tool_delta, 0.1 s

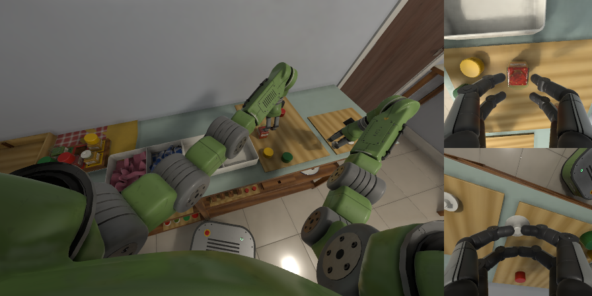R 533 587 409, -13 97 18, -82 0 -57, 8, tips 18 -12 130, 18 12 130, -18 6 127, -18 -6 128. L 218 555 496, 3 100 4, -18 -3 98, 42, tips 18 29 147, 18 -29 147, -18 -29 147, -18 29 146. Base. Head 9 57. Camera 664, 0 84 54, 100 0 0

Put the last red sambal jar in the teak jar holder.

R500500500500500500492t500507496i500488493m500494497r500506496 L501501515500500500499t500498500i500501500m500501500r500499501 B500500500 E501500
